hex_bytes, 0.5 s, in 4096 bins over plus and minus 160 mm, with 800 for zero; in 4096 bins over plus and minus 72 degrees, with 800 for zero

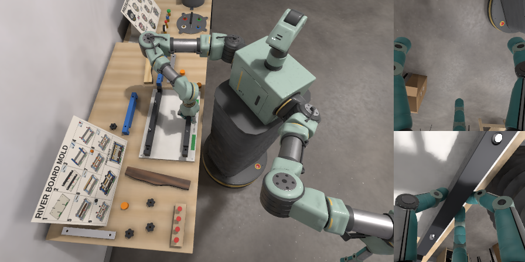R -45 921 521, 0 100 3, 100 0 -8, 23, tips 0 -26 146, 13 9 144, -14 9 144. L 459 690 -18, 0 100 0, -54 0 84, 142, tips 0 82 147, 71 -41 147, -71 -41 147. Base. Camera 1002, -1 90 43, 100 1 0

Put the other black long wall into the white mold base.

7FA800893800800800F19800800800800800800800800800800800800800800800000800800800800800800800800800800800800
